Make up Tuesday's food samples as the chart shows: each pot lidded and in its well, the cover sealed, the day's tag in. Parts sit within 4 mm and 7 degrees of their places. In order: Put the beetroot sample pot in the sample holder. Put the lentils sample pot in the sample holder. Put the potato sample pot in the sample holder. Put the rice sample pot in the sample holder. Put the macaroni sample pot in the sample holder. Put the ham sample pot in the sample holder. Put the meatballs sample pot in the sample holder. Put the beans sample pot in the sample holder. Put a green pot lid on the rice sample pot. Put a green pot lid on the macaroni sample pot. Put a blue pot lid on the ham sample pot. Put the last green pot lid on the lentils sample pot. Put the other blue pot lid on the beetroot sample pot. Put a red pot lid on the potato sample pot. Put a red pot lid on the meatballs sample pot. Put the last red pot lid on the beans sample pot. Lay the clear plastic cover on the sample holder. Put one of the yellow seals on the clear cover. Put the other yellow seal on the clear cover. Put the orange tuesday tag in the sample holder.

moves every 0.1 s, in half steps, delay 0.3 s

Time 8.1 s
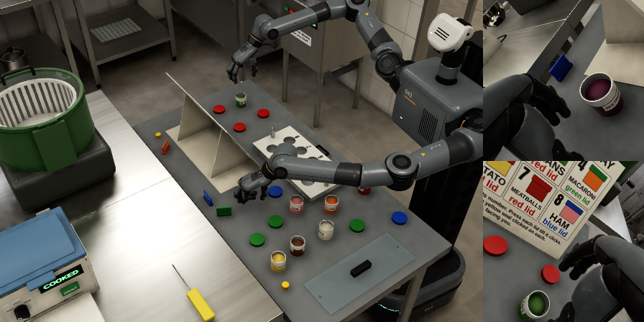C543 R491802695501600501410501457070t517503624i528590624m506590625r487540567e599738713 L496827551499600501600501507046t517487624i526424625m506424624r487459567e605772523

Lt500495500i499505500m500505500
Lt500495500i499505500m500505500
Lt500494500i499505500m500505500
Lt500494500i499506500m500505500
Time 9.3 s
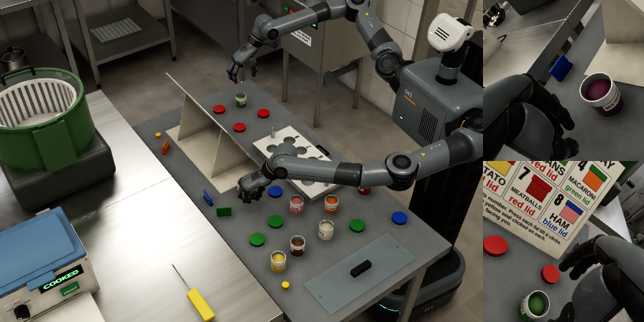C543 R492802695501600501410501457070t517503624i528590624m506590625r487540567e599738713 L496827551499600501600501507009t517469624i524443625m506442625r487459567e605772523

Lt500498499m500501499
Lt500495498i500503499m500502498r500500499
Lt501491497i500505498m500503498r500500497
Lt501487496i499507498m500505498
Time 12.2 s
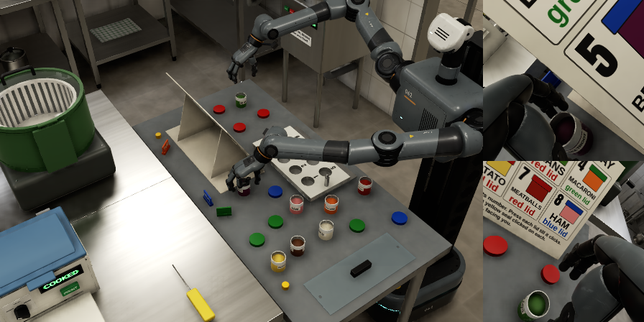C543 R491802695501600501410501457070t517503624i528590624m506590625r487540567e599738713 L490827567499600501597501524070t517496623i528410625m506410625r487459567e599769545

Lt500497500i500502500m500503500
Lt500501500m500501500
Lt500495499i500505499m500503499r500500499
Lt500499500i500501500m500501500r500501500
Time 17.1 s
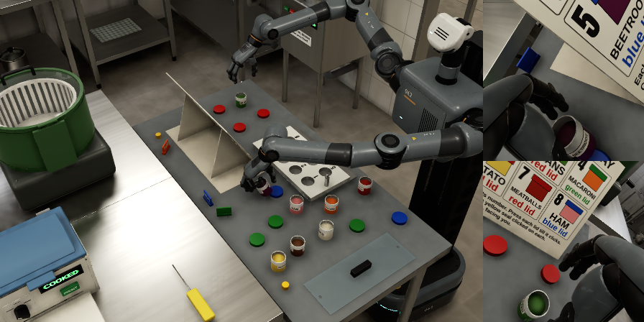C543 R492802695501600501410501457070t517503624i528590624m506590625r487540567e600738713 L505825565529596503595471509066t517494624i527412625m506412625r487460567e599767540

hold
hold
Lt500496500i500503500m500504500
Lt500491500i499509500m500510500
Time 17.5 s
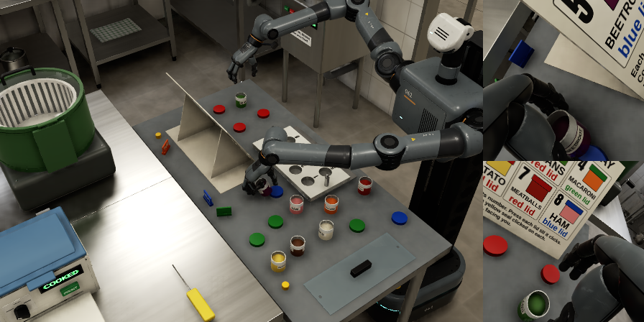C543 R491802695501600501410501457070t517503624i528590624m506590625r487540567e599738713 L506828565531595503595469509066t517494624i527412625m506412625r487460567e599769541

Lt500488500i499511500m500512500
Lt500489500i499511500m500511500
Lt500496500i500502500m500502500
Lt500502500i500501500m500501500
Lt500498499i500503499m500502499
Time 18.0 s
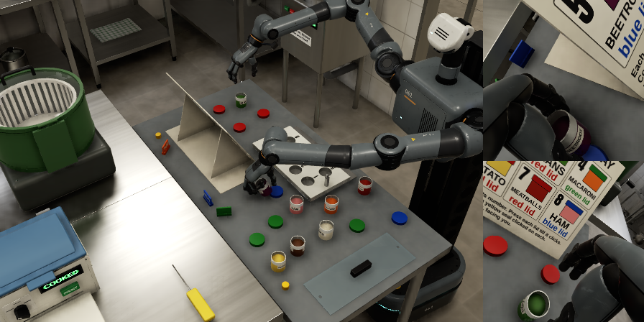C543 R491802695501600501410501457070t517503624i528590624m506590625r487540567e599738713 L506828565531595503595469509051t517487624i527420625m506420625r487460567e599768541

Lt501487498i499509499m500508498r500499498
Lt502477495i499512498m500512497r500500497
Lt502478495i499511498
Lt501480496i499511498m500510498r500500497
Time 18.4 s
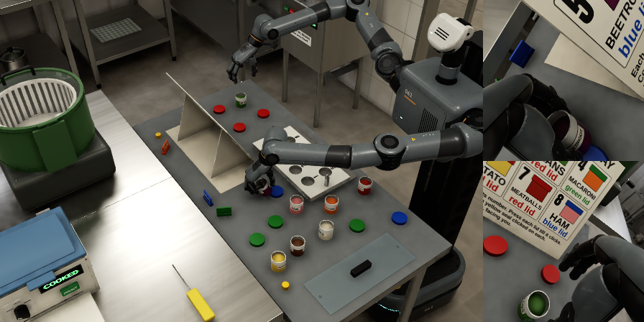C543 R491802695501600501410501457070t517503624i528590624m506590625r487540567e599738713 L506828565531595503595469509041t517483623i526425624m506425624r487460567e599768541

Lt501485497i499509498m500508498r500500497
Lt501488498i499508499m500507499r500500497
Lt501491499i500506499m500506499r500500497
Lt501493499i500505499m500504499r500500497
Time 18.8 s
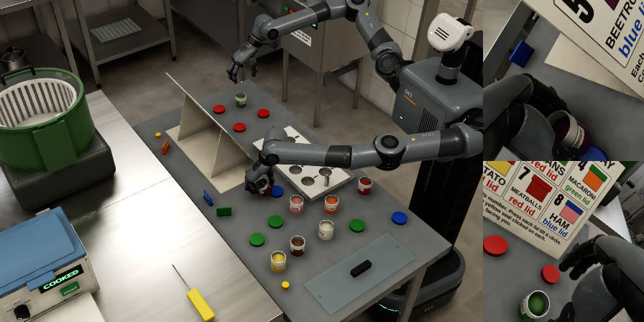C543 R491802695501600501410501457070t517503624i528590624m506590625r487540567e599738713 L506828565531595503595469509037t517480623i526426624m506427624r487460563e599769541

Lt501496499i500503499m500503499
L500496500499500504500t500496500i500502500m500502500r500499499
L502492499499500511500r500498500
L506488498498498517500t500493499i500503500m500503499
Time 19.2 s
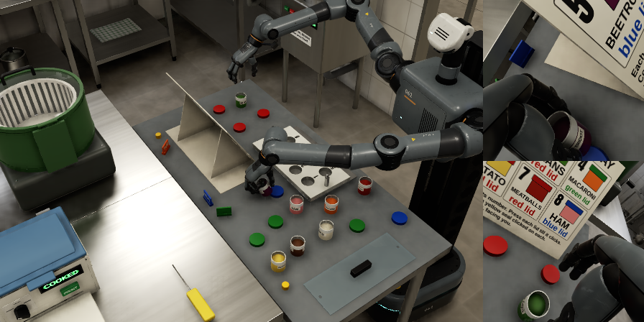C543 R491802695501600501410501457070t517503624i528590624m506590625r487540567e599738713 L506828565531595503595469509038t517482624i526427624m506427624r487460559e599768541

L508486498500500523500t501494499m500503499
L506488498499500527500t501496499
L508492500497500530500i500503500m500502500
L509492502497500530500r500501501
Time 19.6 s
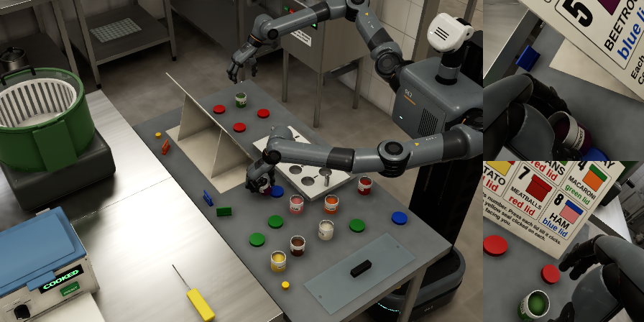C543 R491802695501600500410501457070t517503624i528590624m506590625r487540567e599738713 L507826565521598502597479510039t517482624i526426625m506427625r487458559e601769533

L509492502499500527500t500494499m500502499
L507494502499500521500t500495500
L504496501499500513500
L502498501500500506500t500496500
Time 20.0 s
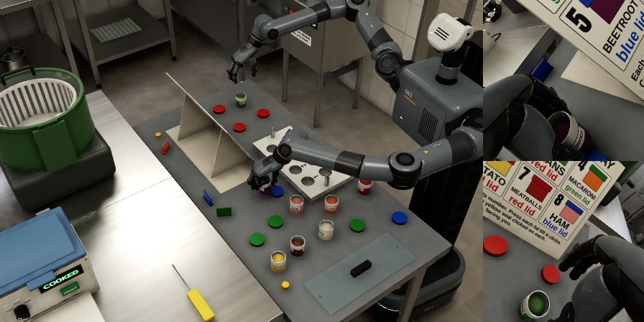C543 R491802695501600500410501457070t517503624i528590624m506590625r487540567e599738713 L507824565499600500599501510039t517483623i526427625m506427625r487458559e606768520

L500498500m500502500
Li500502499r500500501
Lt500496500
Lt500497500m500501500
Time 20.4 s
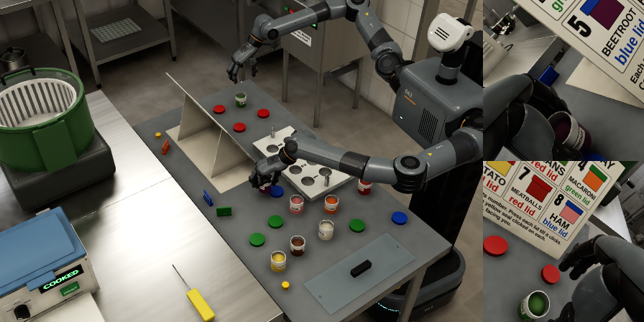C543 R491802695501600501410501457070t517503624i528590624m506590625r487540567e599738713 L508824565491600500599509510039t517483624i526427625m506427624r487459560e608767515

Lt500495500r500500501
Lm500502499
hold
Lt501496499
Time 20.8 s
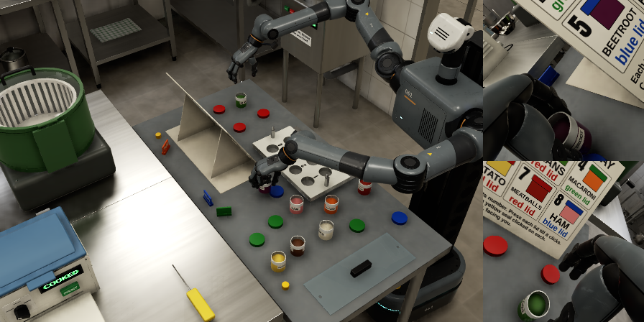C543 R491802695501600501410501457070t517503624i528590624m506590625r487540567e599738713 L507824565491600500599509510040t517483624i526427624m506427625r487459561e608767515

Lt501497499m500501500
L500500500
L495500497t500495499m500502500
L492500494499500498500t500491499i500504500m500504499r500500499
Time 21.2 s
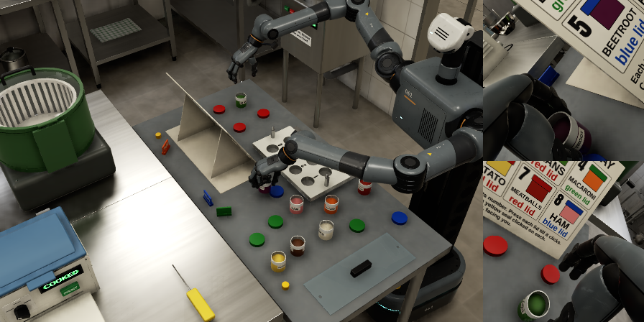C543 R491802695501600501410501457070t517503624i528590624m506590625r487540567e599738713 L507824565491600500599509510039t517483624i526427624m506427624r487459561e608767515

L489500490501500496500r500499497
L487502491
L487506491501500496500t501493499r500499497
L488508493t501494499i500503499m500503499
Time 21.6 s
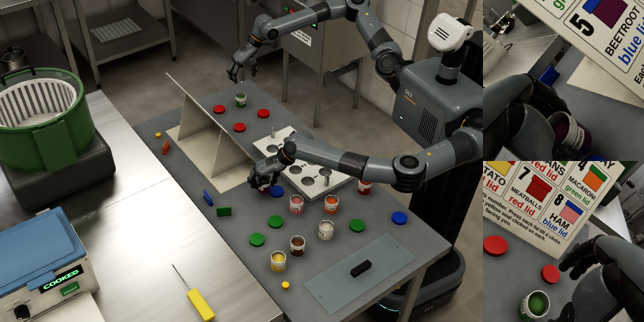C543 R491802695501600501410501457070t517503624i528590624m506590625r487540567e599738713 L506824564492600500599508510039t517482623i526427625m506427625r487459561e608767516

L492512494499500498500t501496499r500501500
L495514497t501496500r500501502
L498514499t500495500
L499512498t500492499i500503500
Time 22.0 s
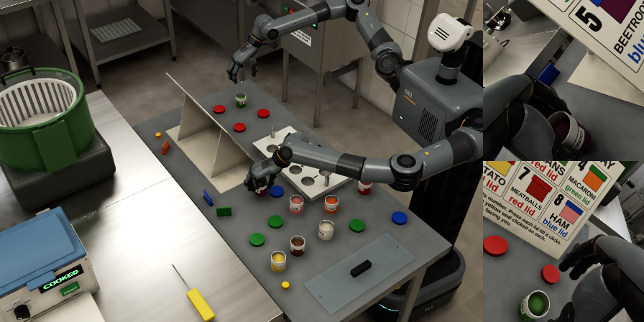C543 R491802695501600501410501457070t517503624i528590624m506590625r487540567e599738713 L504825563495600500599505510039t517482623i526427625m506427624r487458558e607768518

L500510500t500491499r500499499
L501506502
Lt501494499
hold
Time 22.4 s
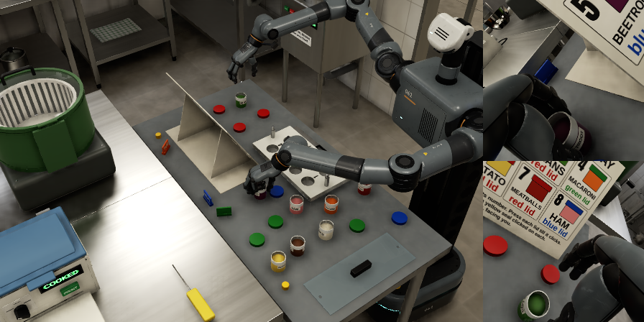C543 R491802695501600501410501457070t517503624i528590624m506590625r487540567e599738713 L503829562495600500599505510039t517482624i526427625m506427624r487459560e606770519

Lt501495500
Lr500500501
Lt500492499i500504499m500504499r500501502
Lt501485498i500507499m500507499r500501501
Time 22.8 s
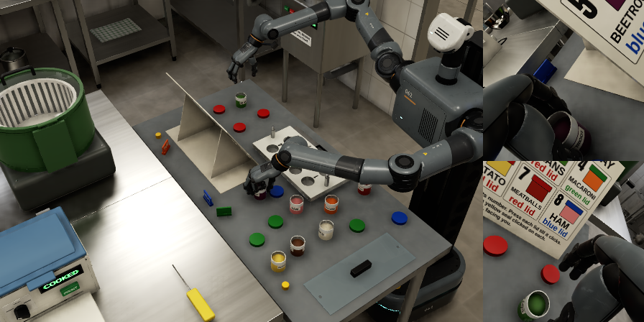C543 R492802695501600501410501457070t517503624i528590624m506590625r487540567e599738713 L503829563495600500599505510039t517482623i526427625m506427624r487458558e606770520

Lt501481496i499509498m500508498r500500499
Lr500499498
Lt501483497m500508498r500499498
Lt501484497r500499498
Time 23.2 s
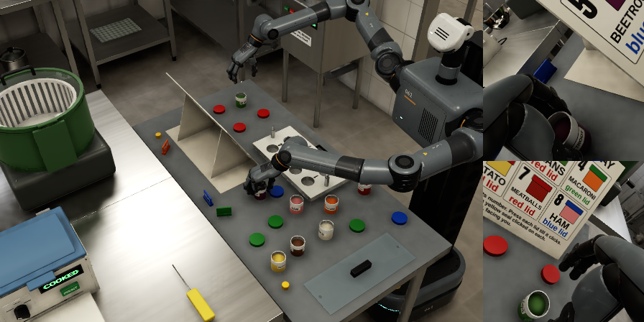C543 R492802695501600501410501457070t517503624i528590624m506590625r487540567e599738713 L503829563495600500599505510038t517482624i526427625m506428624r487458559e606770520

Lt501485497i499508499
Lt501486497m500507498
Li500507499
Lt502487498
hold
L500496500m500506498
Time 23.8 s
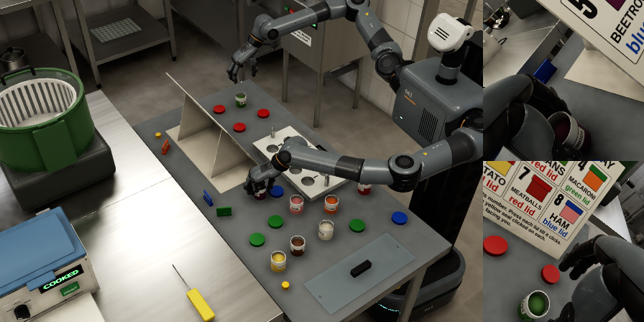C543 R491802695501600501410501457070t517503624i528590624m506590625r487540567e599738713 L503829562495600500599505510038t516482624i526427625m506428624r486457557e606770520

L500478500t501487498
L504460501501500502500t501486498
L516448504499500504500
L532450510e514480474
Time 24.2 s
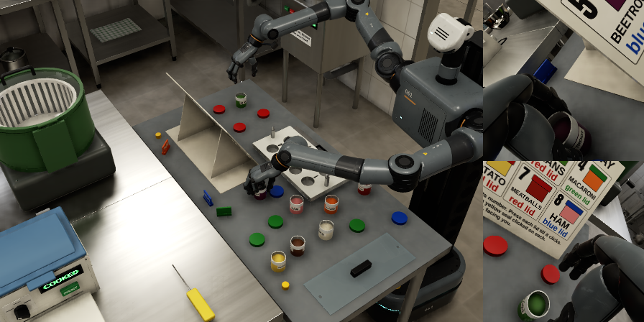C543 R491802695501600501410501457070t517503624i528590624m506590625r487540567e599738713 L503829563495600500599505510038t517482624i526427625m506428624r486457557e606770520

L552466516
L568486524
L575494528
L576496530
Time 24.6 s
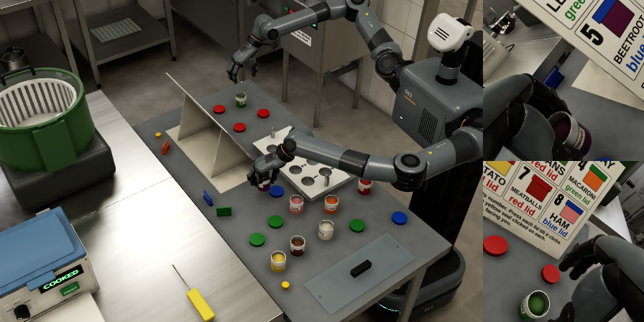C543 R492802695501600501410501457070t517503624i528590624m506590625r487540567e599738713 L508819564493600500599507510038t517482624i526427625m506428624r486457557e608765516

L573498529
L573500527
L573500527
L575500528
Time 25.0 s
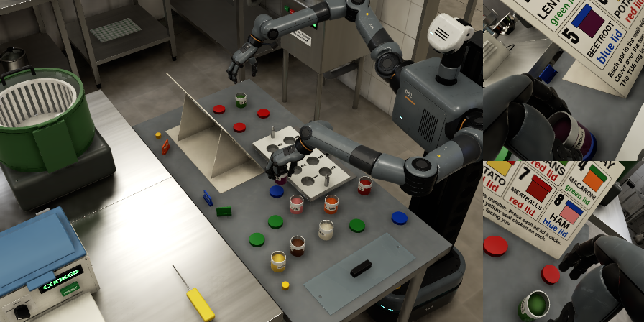C543 R492802695501600500410501457070t517503624i528590624m506590625r487540567e599738713 L523817570492600500599508510038t517482624i526427625m506428624r486457557e613762508

L577498526
L576498524
L575498526e510500489
L571502527
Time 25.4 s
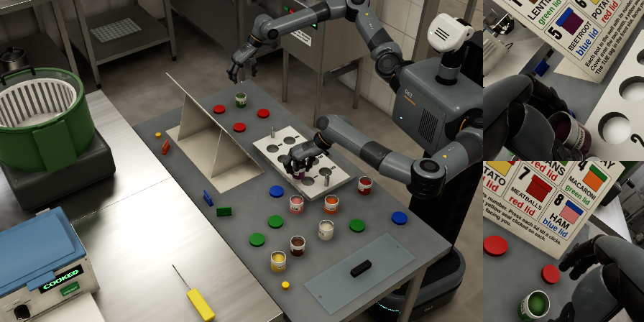C543 R491802695501600501410501457070t517503624i528590624m506590625r487540567e599738713 L539817575492600500599508510038t517482624i526427625m506428624r486457557e617760504

L562508525
L553514521
L539514517
L526514512
